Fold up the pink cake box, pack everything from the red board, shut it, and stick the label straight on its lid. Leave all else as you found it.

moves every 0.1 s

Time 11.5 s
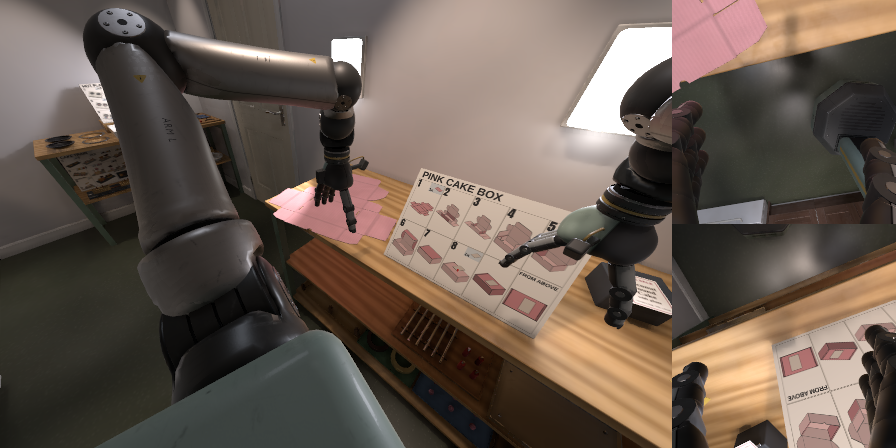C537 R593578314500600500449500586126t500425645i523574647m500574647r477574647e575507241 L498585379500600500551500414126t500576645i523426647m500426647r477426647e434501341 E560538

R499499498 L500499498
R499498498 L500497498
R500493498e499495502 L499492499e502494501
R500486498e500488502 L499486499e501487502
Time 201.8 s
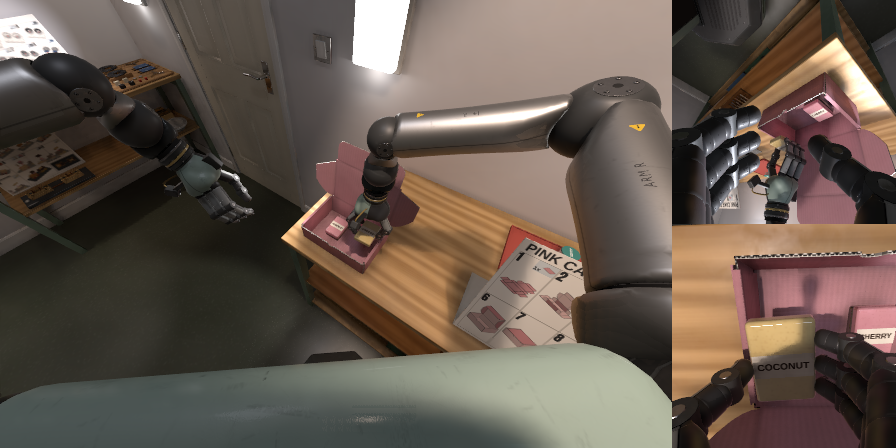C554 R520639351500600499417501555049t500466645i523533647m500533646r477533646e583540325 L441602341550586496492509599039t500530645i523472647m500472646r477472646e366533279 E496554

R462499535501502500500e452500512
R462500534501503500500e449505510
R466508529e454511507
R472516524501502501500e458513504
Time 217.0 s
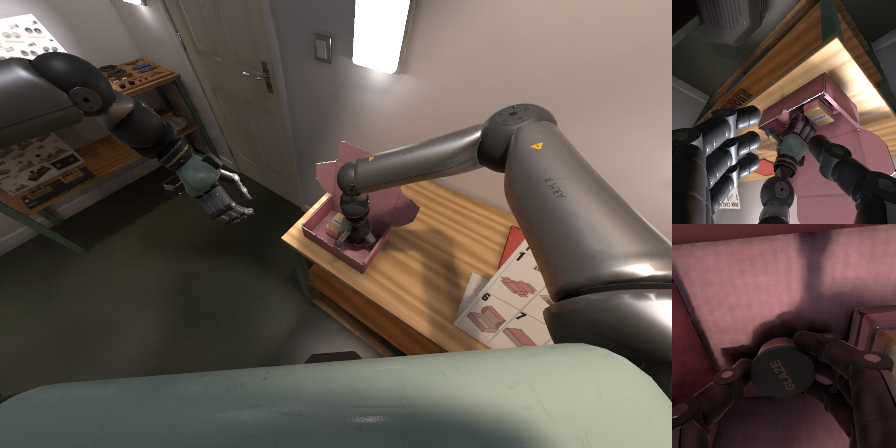C554 R517662356513598516419500559045t500467645i523517646m500530647r477522646e566550329 L441602341550586496492509599039t500530645i523472647m500472646r477472646e366533279 E496554

hold
hold
hold
R502499499
R503499499
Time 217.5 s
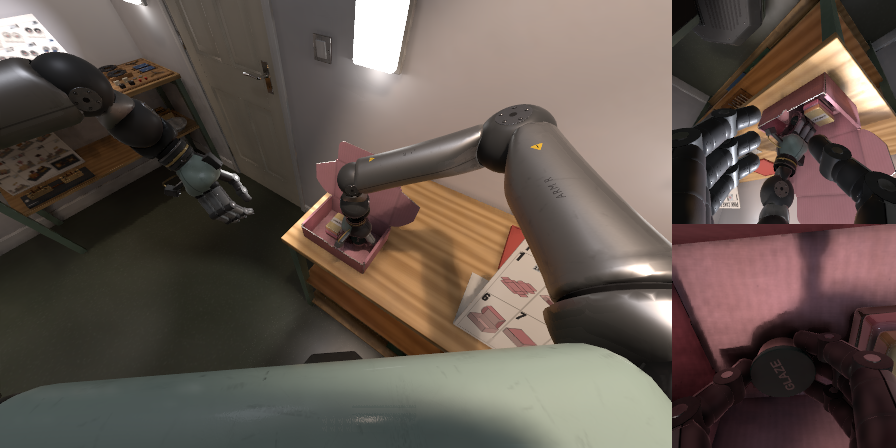C554 R517663356513598517419500559045t500467645i523517646m500530647r477522646e566550329 L441602341550586496492509599039t500530645i523472647m500472646r477472646e366533279 E496554

hold
R502499499
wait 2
Rt500508498i500497499m500495499r500494498
Rt500503500i500499500m500498500r500498500
Rt500499500i500501500m500501500r500501500
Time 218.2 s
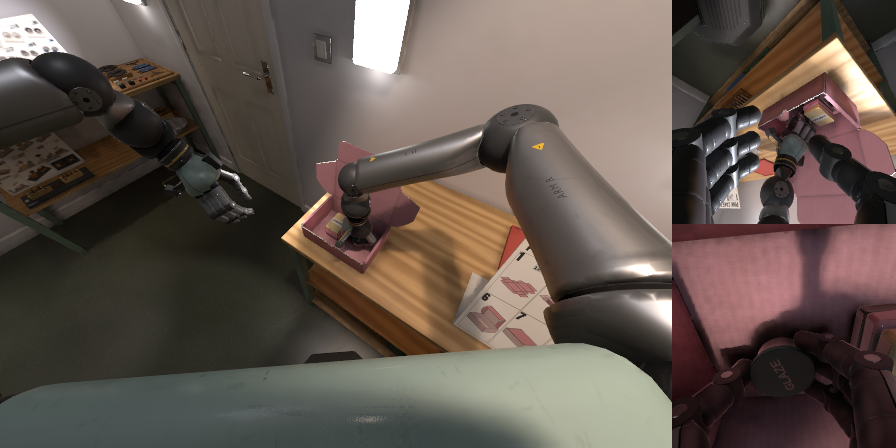C554 R517663356513598517419500559046t500466645i523517647m500530647r477523647e567550329 L441602341550586496492509599039t500530645i523472647m500472646r477472646e366533279 E496554

hold
Ri500501500m500501500r500501500
Rt500499500i500501500m500501500r500501500
Rt500498500i500503500m500503500r500503500
Rt500493500i500509500m500506500r500509500
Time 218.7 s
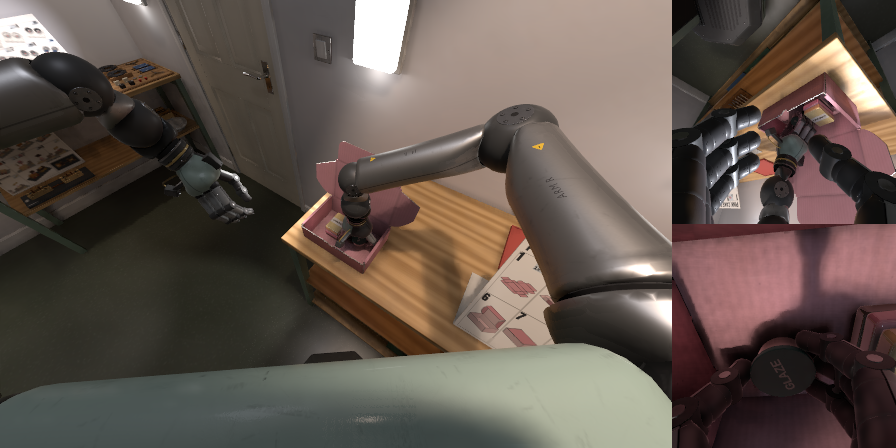C554 R517663356513598517419500559050t500465645i523519647m500532647r477525647e567550329 L441602341550586496492509599039t500530645i523472647m500472646r477472646e366533279 E496554

Rt500490500i500516500m500509500r500515500
Rt500490500i500519500m500509500r500514500
Rt500494500i500515500
hold
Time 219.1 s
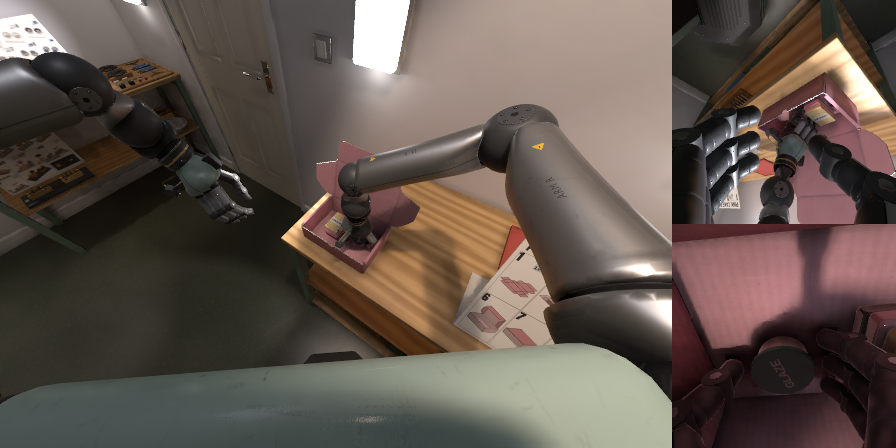C554 R517663356513598517419500559068t500456645i523537647m500541647r477540647e567550329 L441602341550586496492509599039t500530645i523472647m500472646r477472646e366533279 E496554

hold
hold
R501497499
R502483499m500499500
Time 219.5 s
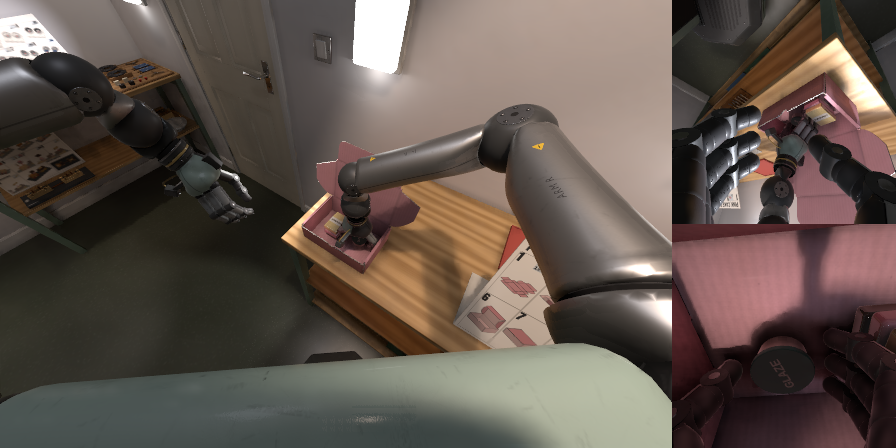C554 R517663356513598517419500559069t500455645i523541647m500542647r477541647e567550329 L441602341550586496492509599039t500530645i523472647m500472646r477472646e366533279 E496554

R502466499t500499499
R502455499500498501500
R502454498500495501500t500501500
R502466497500490501500t500502500
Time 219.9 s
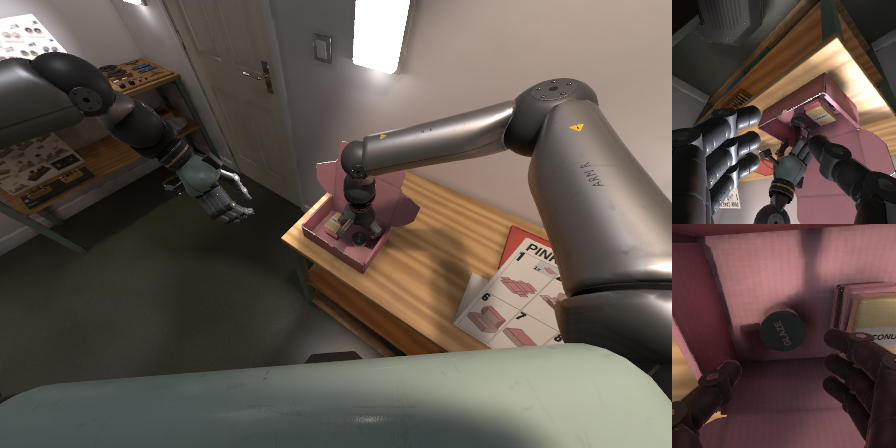C554 R518646356511598518417499556069t500454645i523541647m500542647r477541647e572540328 L441602341550586496492509599039t500530645i523472647m500472646r477472646e366533279 E496554

R502480497500485502500t500503500
R503489497500482503500
R503492497500482503500
R503493496501482502500e515493495
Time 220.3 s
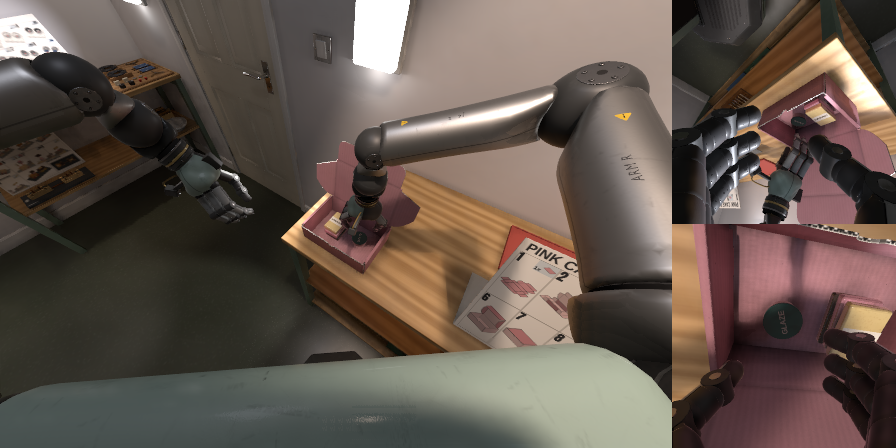C554 R518639355503598519406496534067t500457645i523541647m500542647r477541647e580536325 L441602341550586496492509599039t500530645i523472647m500472646r477472646e366533279 E496554

R502493496502482502500e516492494
R502493496503482503500
R503493496503482502500
R503492496503482502500
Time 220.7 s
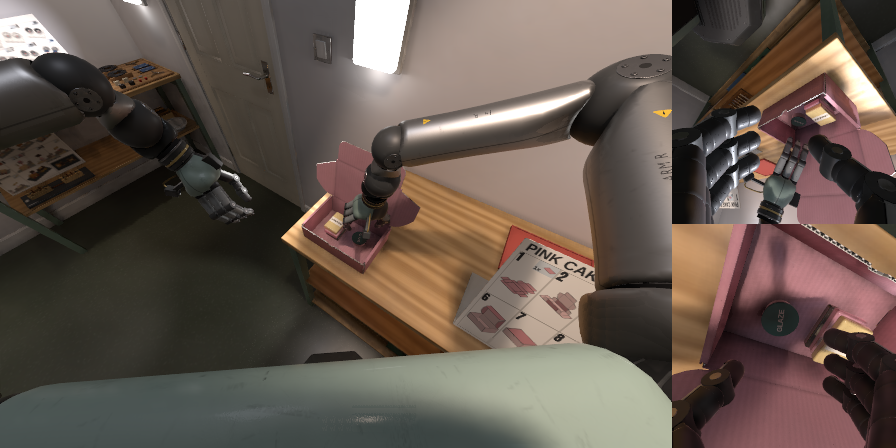C554 R519636354494597523401492507067t500457645i523541647m500542647r477541647e587533323 L441602341550586496492509599039t500530645i523472647m500472646r477472646e366533279 E496554

R503493495502482502500
R503492495502482502500
R503490495503482502500
R503489495503482503500e520495489
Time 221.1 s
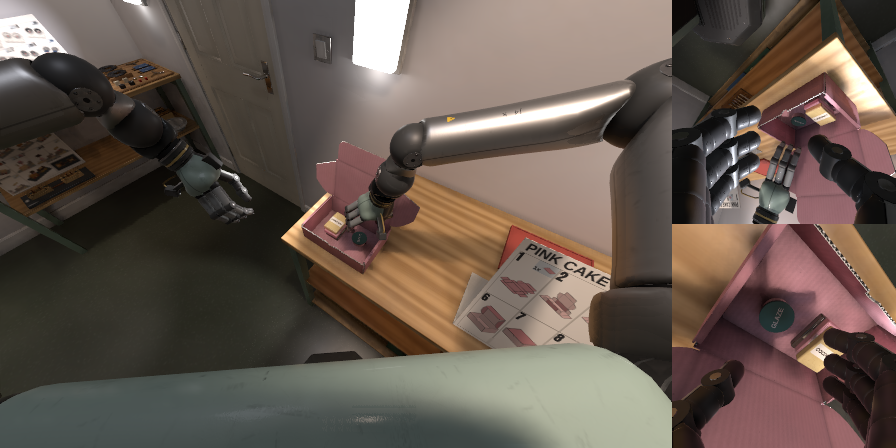C554 R519633352485596524403490479067t500457645i523541647m500542647r477541647e595532319 L441602341550586496492509599039t500530645i523472647m500472646r477472646e366533279 E496554

R504490494502482503500e518495489
R505490493502482502500
R505488493502482503500
R505487493502482503500
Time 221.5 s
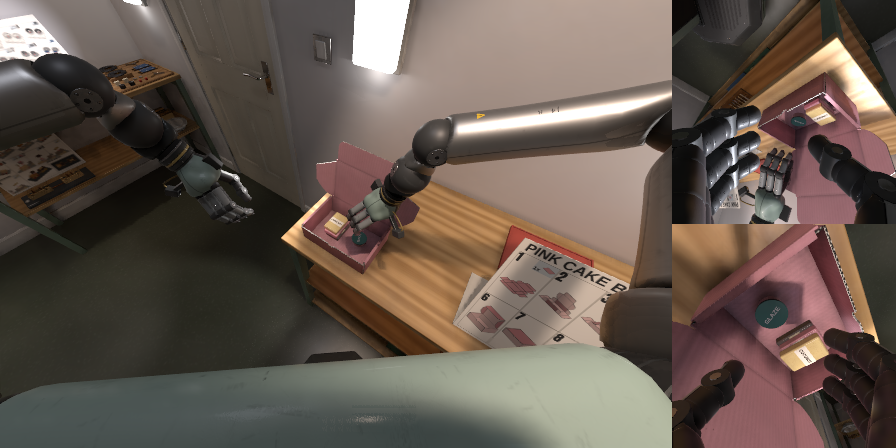C554 R521629350475594521412487453067t500457645i523541647m500542647r477541647e604530313 L441602341550586496492509599039t500530645i523472647m500472646r477472646e366533279 E496554

R505487493502482503500
R505487493502482503500
R505487492502482503500
R505487492502482503500
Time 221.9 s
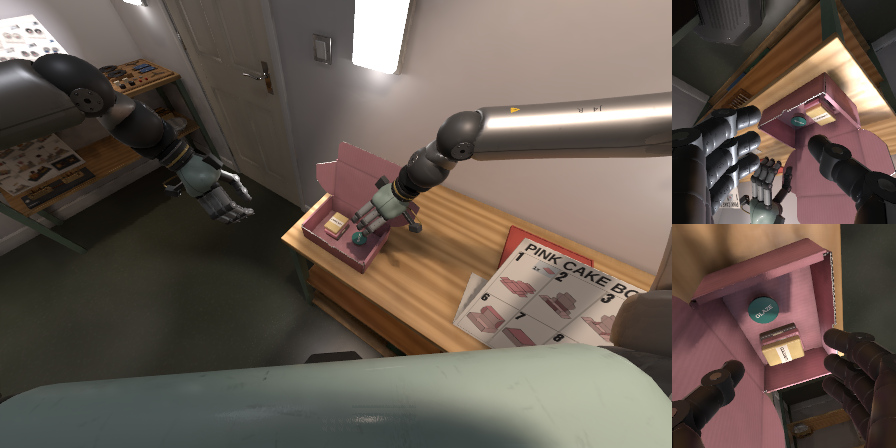C554 R522623347466593516429486431067t500457645i523541647m500542647r477541647e611530307 L441602341550586496492509599039t500530645i523472647m500472646r477472646e365533279 E496554

R505487493502482502500e510495490
R505487493503482502500e507494491
R504488492503482502500
R504488492502482502500
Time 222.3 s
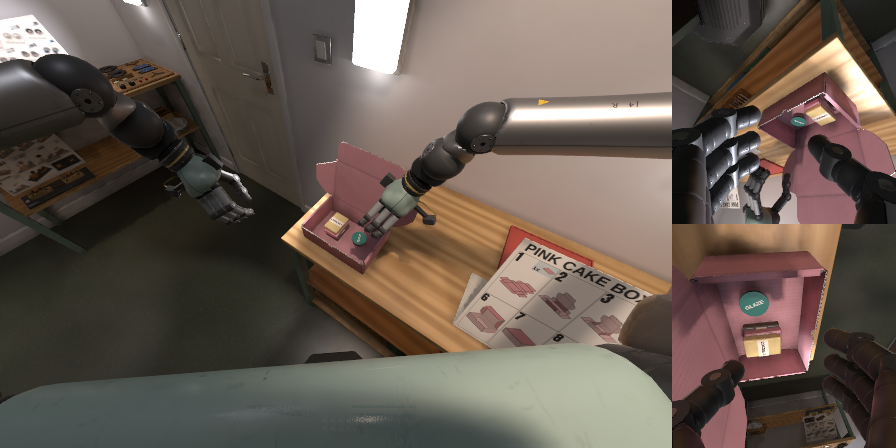C554 R524618344459591509451487414067t500457645i523541647m500542647r477541647e616528303 L441602341550586496492509599039t500530645i523472647m500472646r477472646e366533279 E496554

R505487493502482502500
R505487492502482502500
R505487491502482502500
R506486492502482503500
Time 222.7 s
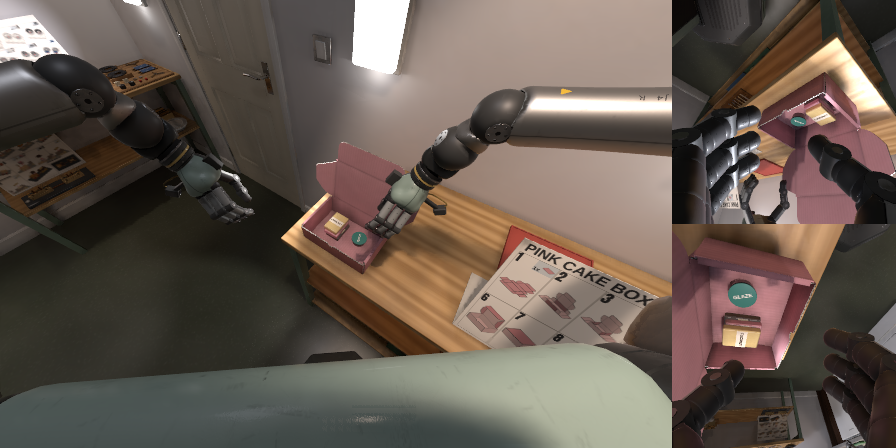C554 R526614341456590502473488404067t500457645i523541647m500541647r477541647e619527299 L441602341550586496492509599039t500530645i523472647m500472646r477472646e365533279 E496554

R506485492502482504500
R507485490503482504500e505495492
R507486490503484504500e505495492
R504490493502489503500e504497495
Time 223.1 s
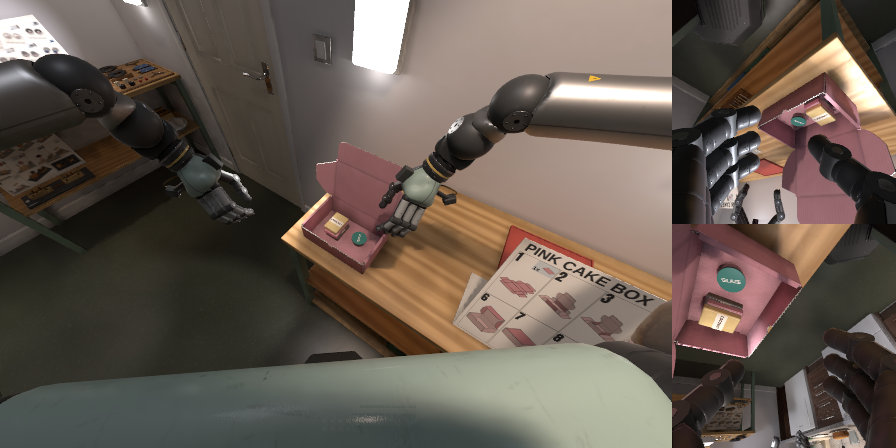C554 R528607338451587493500492400067t500457645i523541647m500541647r477541647e622526295 L441602341550586496492509599039t500530645i523472647m500472646r477472646e365533279 E496554

hold
hold
R500500499
hold
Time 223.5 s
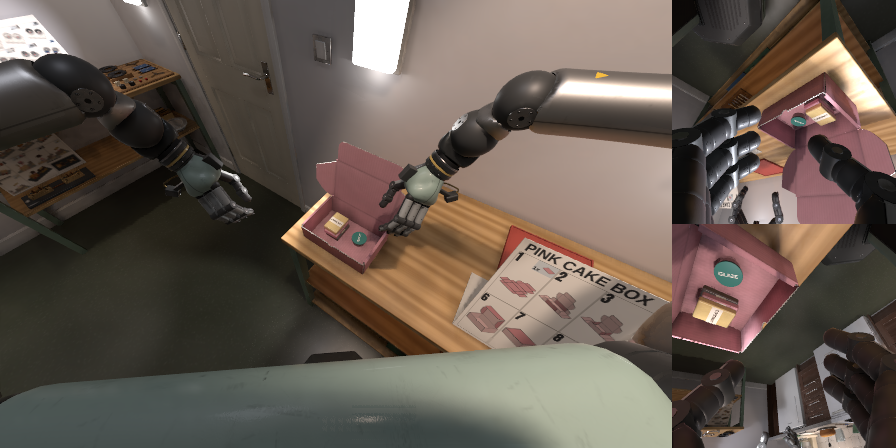C554 R529606337450586490507493400067t500457645i523541647m500541647r477541647e622526295 L441602341550586496492509599039t500530645i523472647m500472646r477472646e366533279 E496554

hold
R500499498
hold
R500500498
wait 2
R500499499
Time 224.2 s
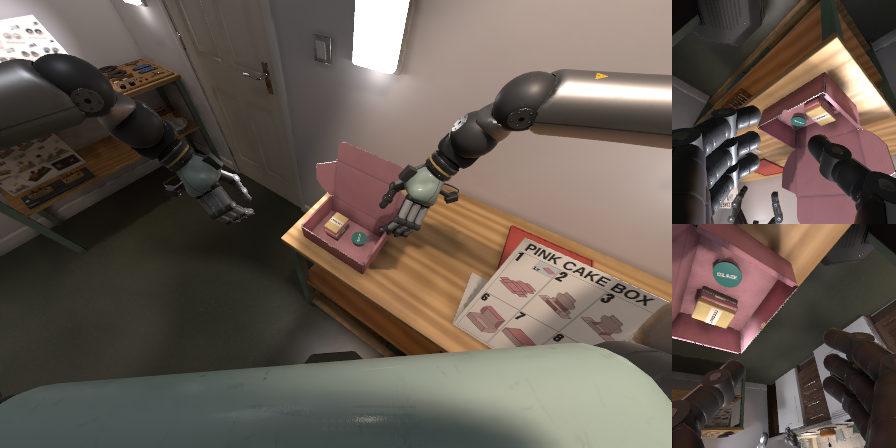C554 R529606336450586490507493400067t500457645i523541647m500541647r477541647e622526295 L441602341550586496492509599039t500530645i523472647m500472646r477472646e365533279 E496554

B501502498
B503508490
B506517478
B509527465
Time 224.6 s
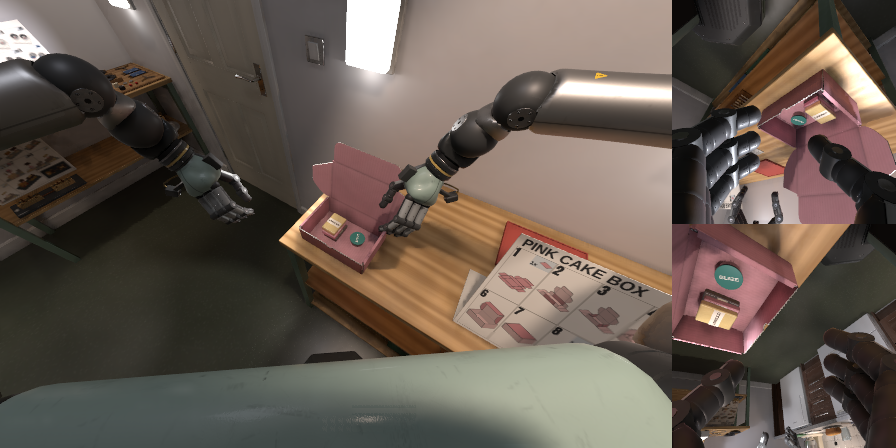C554 R528606337450586490507493400067t500457645i523541647m500541647r477541647e621526297 L441602341550587497492508599039t500530645i523472647m500472646r477472646e365533277 E496554

B512535454
B515542444
B518547437
B521553430
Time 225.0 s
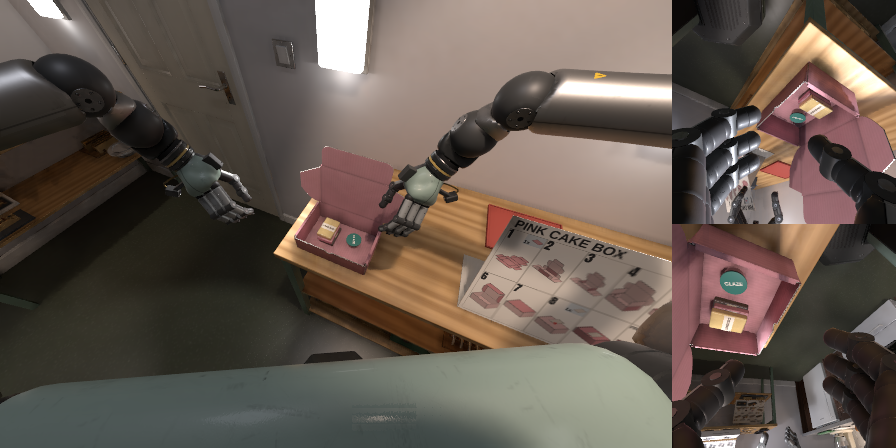C554 R529606337450586490507493400067t500457645i523541647m500541647r477541647e622526298 L441602342550586497492509599039t500530645i523472647m500472646r477472646e367533275 E496554

B522554427
B522556424
B522556424
B522555426
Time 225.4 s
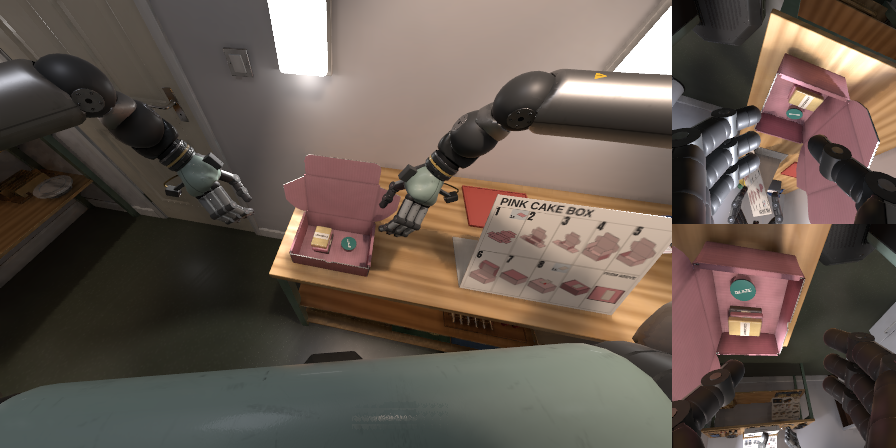C554 R529606337450586490507493400067t500457645i523541647m500541647r477541647e622526295 L441602341550586496492509599039t500530645i523472647m500472646r477472646e366533279 E496554

B520552430
B518547437
B516541444
B513533454
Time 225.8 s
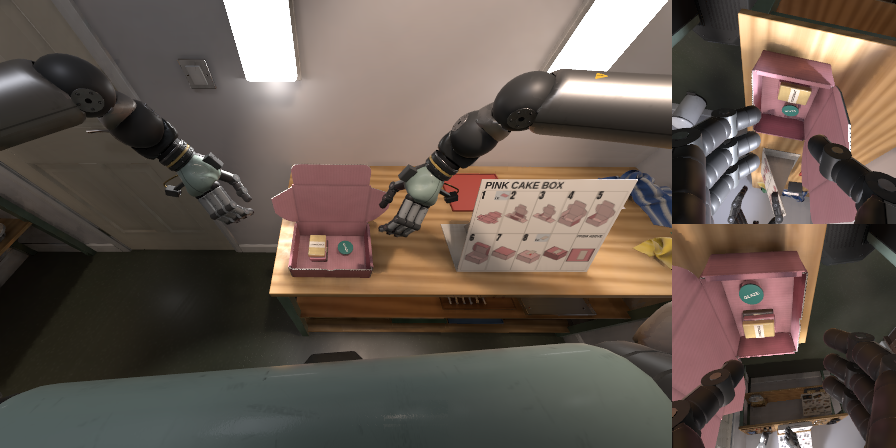C554 R529606337451586490507493400067t500457645i523541647m500541647r477541647e623526295 L441602341551586496492509599039t500530645i523472647m500472646r477472646e367533279 E496554

B509526465
B506517477
B502508489
hold
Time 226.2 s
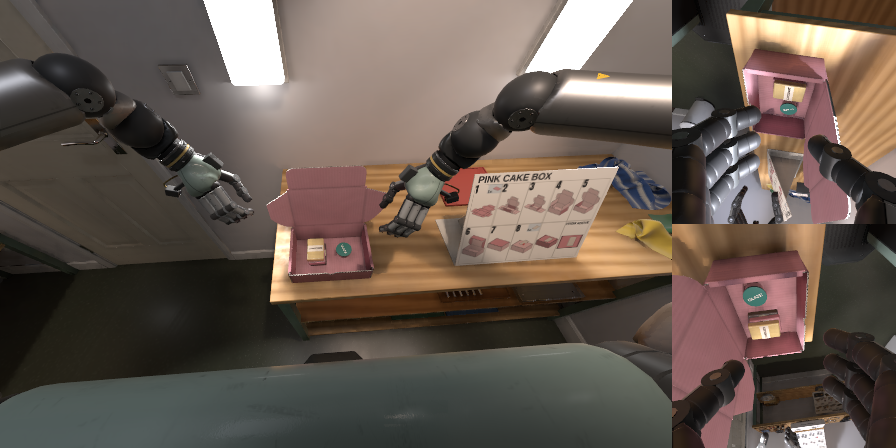C554 R529606336450586490507493400067t500457645i523541647m500541647r477541647e623526294 L441602341550586496492509599039t500530645i523472647m500472646r477472646e366533279 E496554

hold
hold
hold
hold
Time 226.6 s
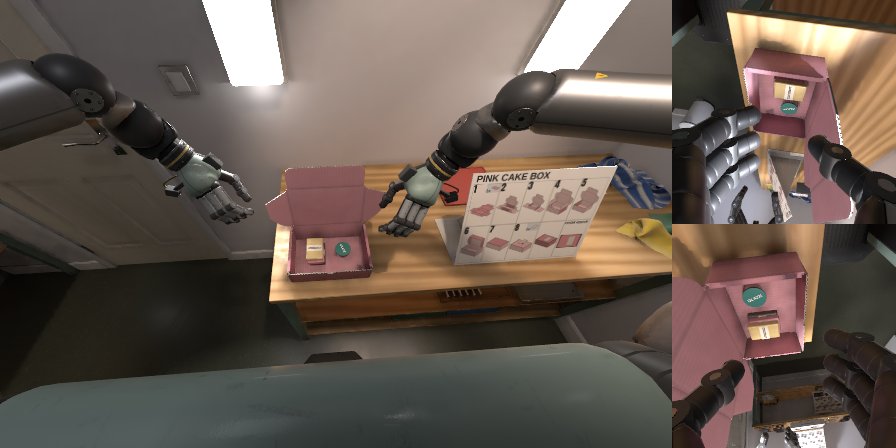C554 R529606337450586490507493400067t500457645i523541647m500541647r477541647e621526295 L441602341550586496492509599039t500530645i523472647m500472646r477472646e365533279 E496554

hold
hold
hold
hold
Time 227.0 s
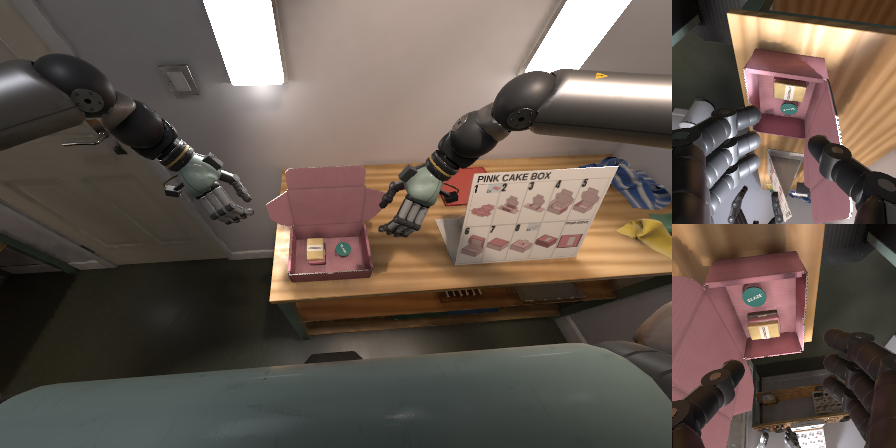C554 R529606336450586490507493400067t500457645i523541647m500541647r477541647e622526295 L441602341550586496492509599039t500530645i523472647m500472646r477472646e365533279 E496554

R504498512501499499500t500501500i500499500m500499500r500499500 L508491510502500498500
R507498527502498497500t500505500i500495500m500496500r500496500 L516483522504499496500
R509498537503498496500t500508500i500492500m500492500r500492500 L521478530504499494500
R510498541502499496500t500511500i500490500m500490500r500489500 L523478532504499493500
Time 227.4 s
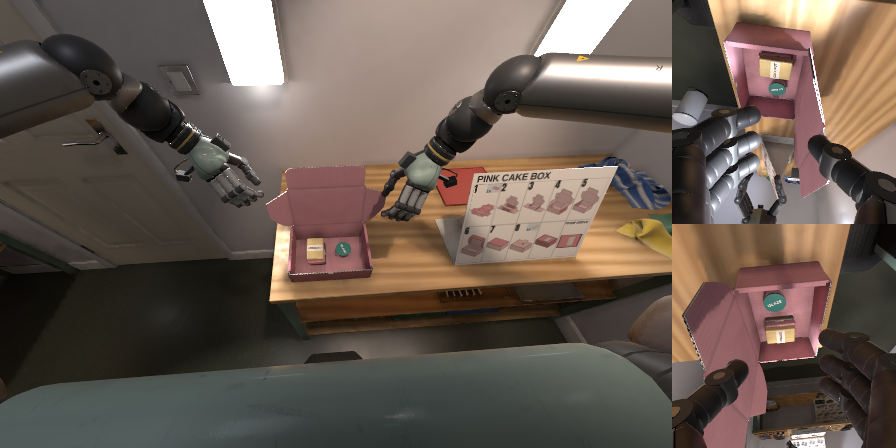C554 R531605347454588492509495401060t500460645i523537647m500538647r477538647e617524299 L447596350555584500492505600039t500530645i523472647m500472646r477472646e369532284 E496554

R511498542t500501500i500499500m500499500r500499500 L526478532503499491500
R511499541499502499500t500505499i500497499m500498499r500498499e477494519 L529480531502499489500
R506507537497502503500t500501500i500498500m500498500r500498500 L535491528498500489500
R499517531496501505500t500505500i500495500m500495500r500495500 L539505522495502489500
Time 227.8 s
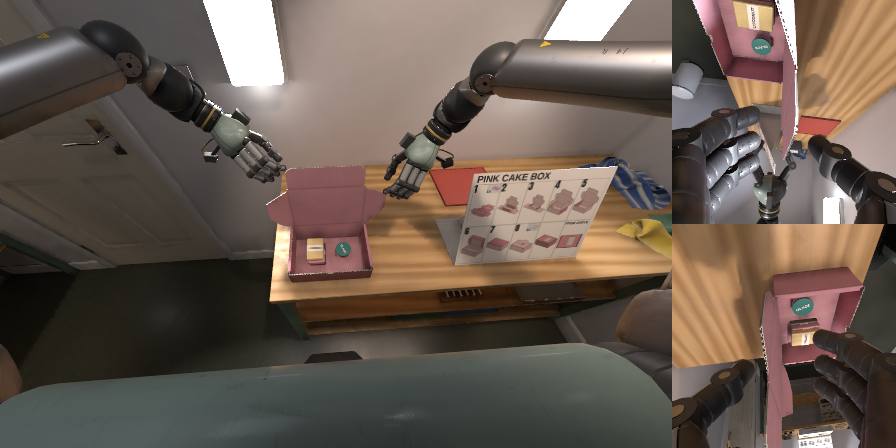C554 R535606364454588490508493401050t500466644i523532646m500533646r477533646e609522307 L460589363566575501492505600039t500530645i523472647m500472646r477472646e376533293 E496554

R492527516497501504500i500496500m500495500r500495500 L538518512496502493500
R486529502t500500501i500499500m500499500r500499500 L532524502
R485526494t500504500i500497500m500497500r500498500 L525522496500499499500
R486520494t500501500i500499500m500499500 L520518494
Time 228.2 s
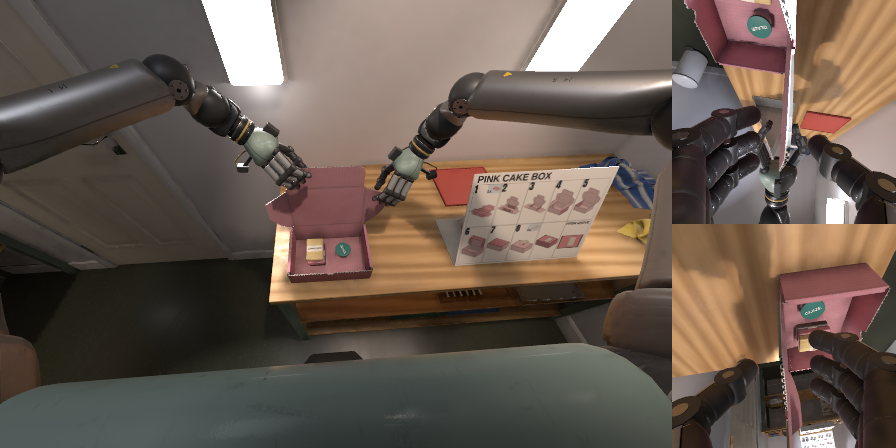C554 R530618367451586487507490401044t500468645i523529647m500530647r477529647e604529312 L474598366571571497494510599039t500530645i523472647m500472646r477472646e383539300 E496554

R491511496t500502500 L511511496
Rt500506499i500497500m500497500r500496500 L503504499
Rt500501500i500499500m500499500r500499500
Ri500501500r500501500
Ri500501500
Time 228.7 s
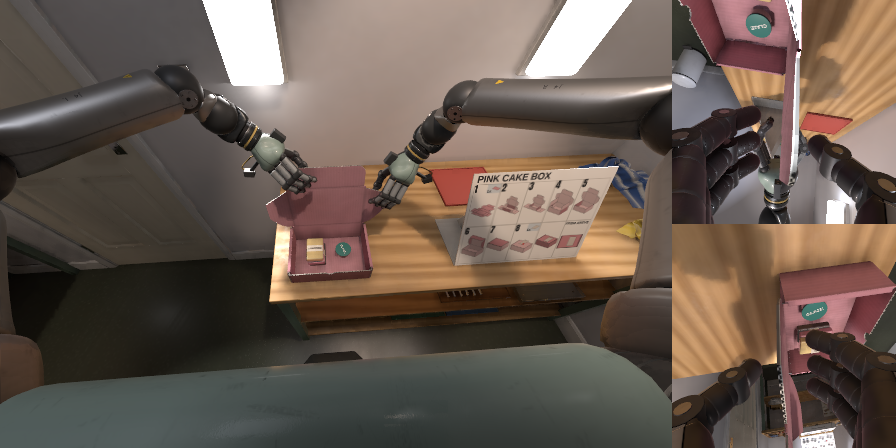C554 R528621367451586488507490401038t500471645i523527647m500527647r477527647e603531313 L477601366571570497494510599039t500530645i523472647m500472646r477472646e384542302 E496554

R500499499r500501500
L499498499
hold
L499499499
hold
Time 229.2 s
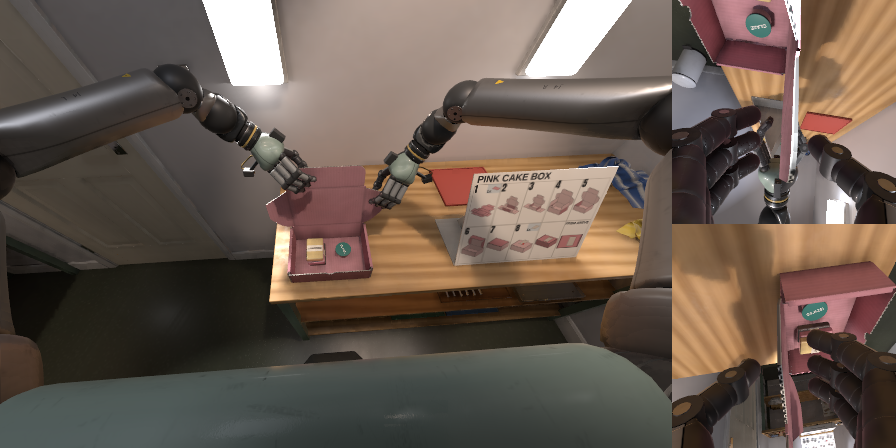C554 R528621368451586488507490401039t500471645i523528647m500528647r477528647e603531314 L477601366571570498494510599039t500530645i523472647m500472646r477472646e384541302 E496554

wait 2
Rt500503500i500497500m500497500r500496500 Lt500497500i500504500m500503500r500503500
Rt500505500i500495500m500495500r500495500 Lt500495500i500505500m500504500r500505500
Rm500495500r500495500 Li500505500m500504500
Rt500504500i500495500m500495500r500495500 Lt500496500i500505500m500504500r500505500
Rt500504500i500495500m500495500r500495500 Lt500496500i500505500m500504500r500505500
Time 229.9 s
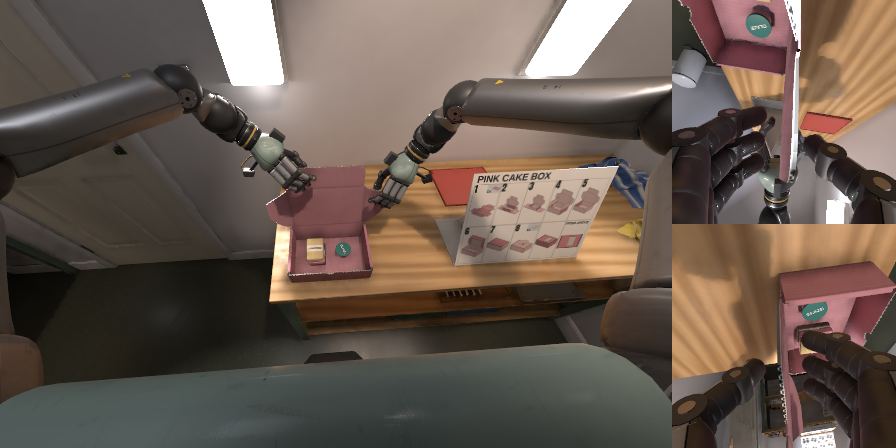C554 R528621368451586488507490401029t500475645i523523647m500522647r477522647e603531314 L477601366571570498494510599031t500525645i523478647m500477646r477477646e384541302 E496554

Rt500504500i500495500m500495500r500495500 Lt500496500i500505500m500504500r500505500
Rt500504500i500495500m500495500r500495500 Lt500496500i500505500m500504500r500505500
Rt500504500i500495500m500495500r500495500 Lt500496500i500505500m500504500r500505500
Rt500504500i500495500m500495500r500495500 Lt500496500i500505500m500504500r500505500
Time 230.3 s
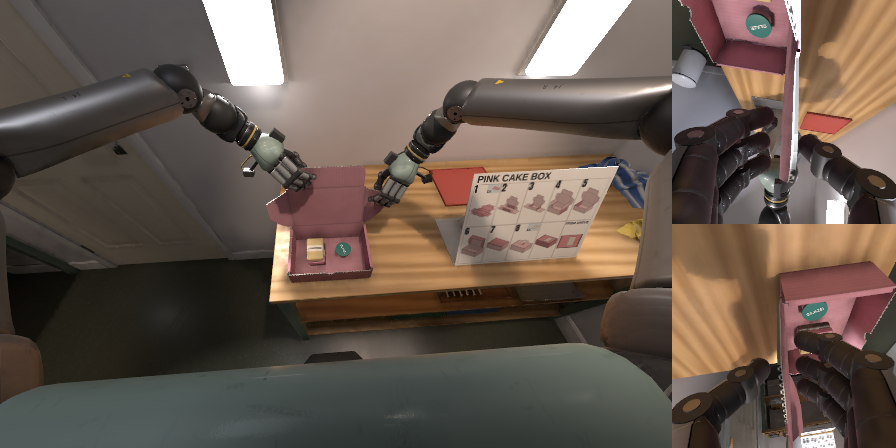C554 R528621368451586488507490401019t500480645i523517647m500517647r477517647e603531314 L477601366571570498494510599022t500521645i523483647m500481646r477483646e384541302 E496554

Rt500504500i500495500m500495500r500495500 Lt500496500i500505500m500504500r500505500
Rt500504500i500495500m500495500r500495500 Lt500496500i500505500m500504500r500505500
Rt500504500i500495500m500495500r500495500 Lt500496500i500505500m500504500r500505500
Rt500504500i500495500m500495500r500495500 Lt500496500i500505500m500504500r500505500
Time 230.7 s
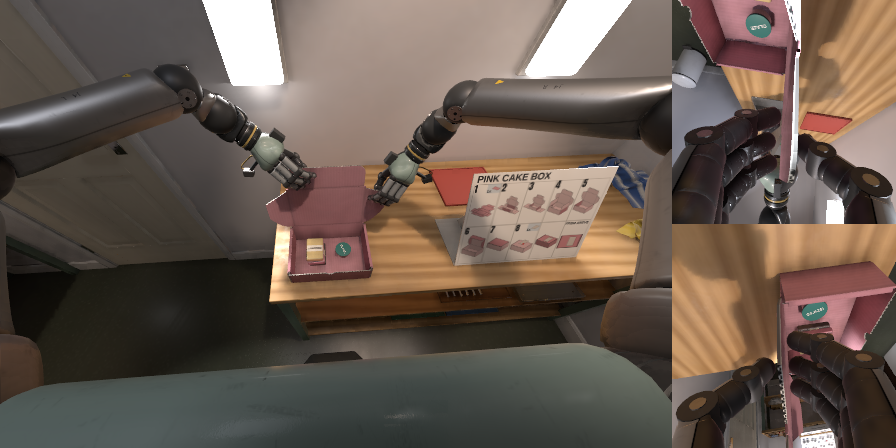C554 R528621368451586488507490401009t500484645i523511647m500511647r477511647e603531314 L477601366571570498494510599013t500517645i523489647m500486646r477489647e384541302 E496554

Rt500504500i500495500m500495500r500495500 Lt500496500i500505500m500504500r500505500
Rt500504500i500495500m500495500r500495500 Lt500496500i500505500m500504500r500505500
Rt500504500i500496500m500496500r500496500 Lt500496500i500504500m500504500r500505500
Rt500504501r500499500 Lt500498500m500504500r500503500
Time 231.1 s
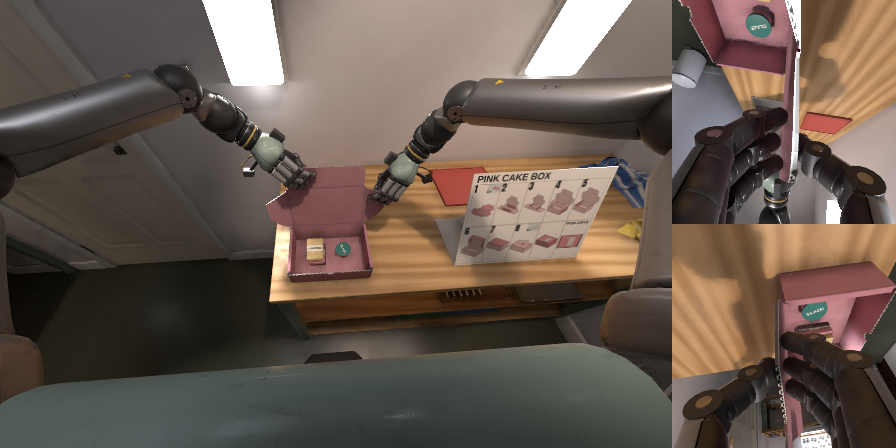C554 R528621367451586488507490401001t500488645i523506647m500506647r477506647e603531314 L477601366571570498494510599005t500513645i523494647m500490646r477494647e384541302 E496554

Rt500502499i500498499m500498499r500498499 Lt500501500i500501499m500504500
Rt500507497i500496498m500496498r500495498 Lm500504500r500500499
Rt500511494i500494497m500493497r500493497 Lt500495498i500504498m500501499r500503498
Rt500512494i500494497m500493497r500493497 Lt500489496i500506498m500502498r500505498
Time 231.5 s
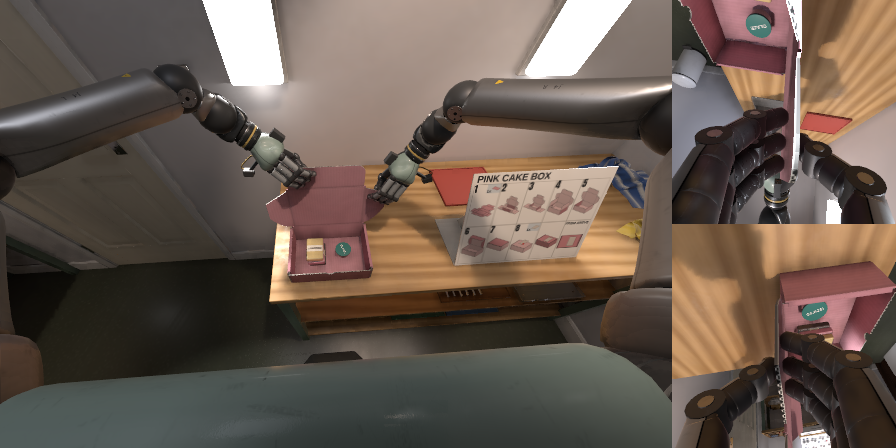C554 R528621368451586488507490401000t500489645i523505647m500505647r477505647e603531314 L477601366571570497494510599001t500513645i523495646m500494646r477495646e384541302 E496554

Rt500512494i500493497m500492497r500492497 Lt500486494i500507497m500504497r500507497
L500499497504500500500i500507497
L500499494512500501500m500503499e489498490
L500500492517500501500
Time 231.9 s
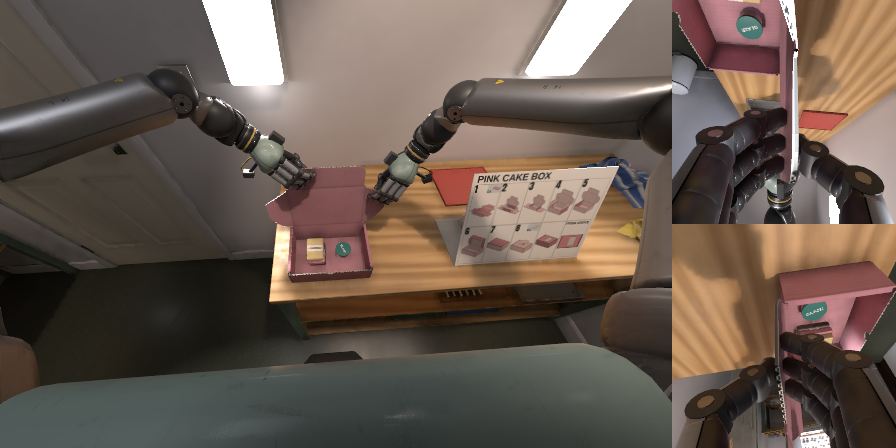C554 R528621367450586488507490401000t500489644i523505646m500505647r477505647e603531313 L477601365571571503494502600000t500511644i523495647m500495645r477496646e381541299 E496554

L500500491518500501500i500508497
L500501491518500501500
L500502492518500501500
L500503492518500501500i500510496r500504499
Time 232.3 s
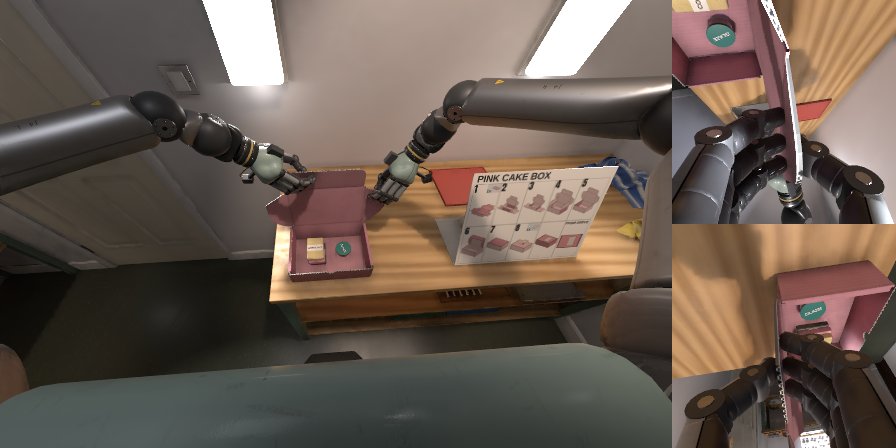C554 R528621368450586488507490401000t500489644i523505646m500505647r477505647e603531314 L477601363569569522494475597000t500512644i523493647m500495645r477498645e374543292 E496554

L500504492518500501500
L500505492518500501500i500511496r500502500
L500506492519501501500
L500507493519501501500i500512495r500499500
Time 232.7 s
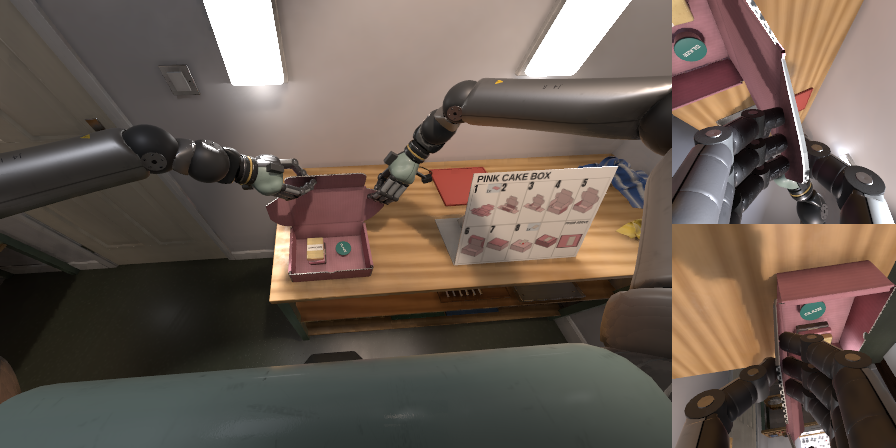C554 R528621368450586488507490401000t500489644i523505646m500505647r477505647e603532314 L477602360568560542494447585000t500513645i523493647m500496645r477499646e368547286 E496554

L500508493518500501500
L499508494518500501500m500501499r500503498
L499508494518501501500e493515488
L499509494519501502500e494515489
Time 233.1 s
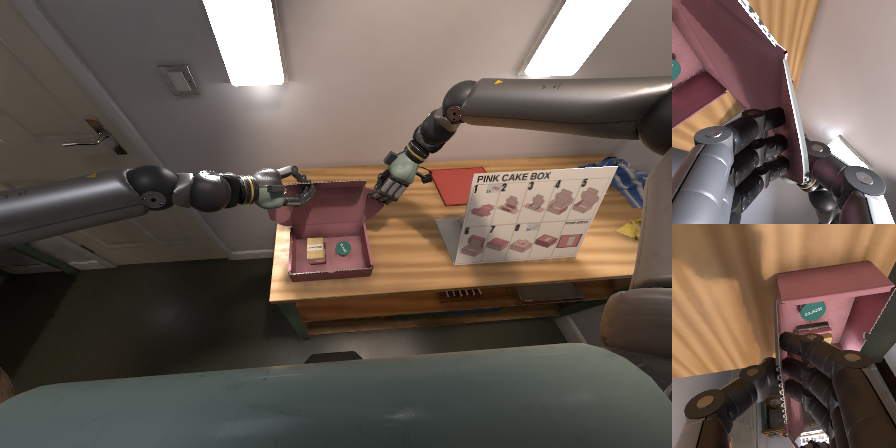C554 R528621368450586488507490401000t500489644i523505646m500505647r477505647e603532314 L477604358568549555495429570000t500513645i523493647m500496645r477500645e364553280 E496554

L499509495519500502500e495518490
L499510495519500501500e497521491
L499510496519500501500
L499510496518500502500
